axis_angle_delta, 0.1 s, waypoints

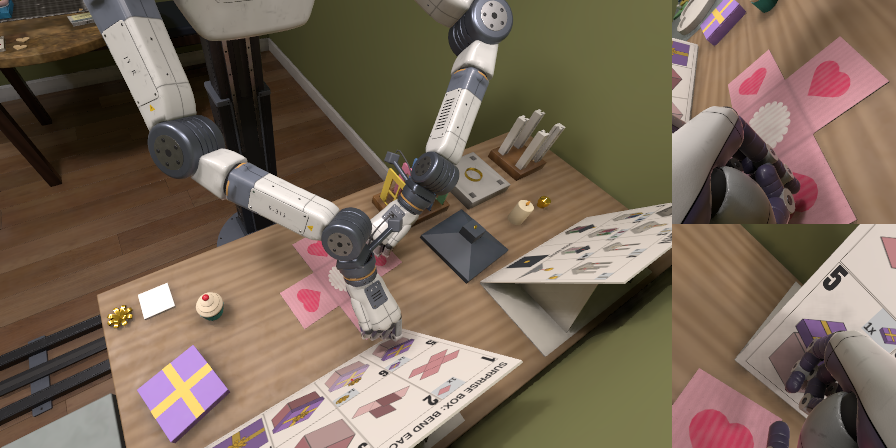R 651 -14 39, 1 0 -100, 99 11 1, 14, tips 17 26 107, 17 68 107, 6 43 74, -10 40 66, -21 39 60. L 495 92 29, 0 0 -100, -11 99 0, 0, tips 21 -44 81, 18 -48 125, 6 -44 74, -10 -40 66, -22 -39 60. Camera 796 -249 687, -48 36 -80, 50 86 8

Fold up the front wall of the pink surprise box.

right position: 0.0 0.0 0.0; rotation: 0.82 0.18 -0.53 0.1; gripper: 1.4; thumb: 0.0 0.0 0.0; index: 0.0 0.1 0.0; middle: 0.0 0.0 0.0; ring: 0.0 0.0 0.0; little: 0.0 0.0 0.0
left position: 0.1 -0.1 -1.5; thumb: 0.1 -0.1 0.0; index: 0.0 -0.1 0.0; middle: 0.0 0.0 0.2; ring: 0.0 0.0 0.0; little: 0.0 0.1 0.1
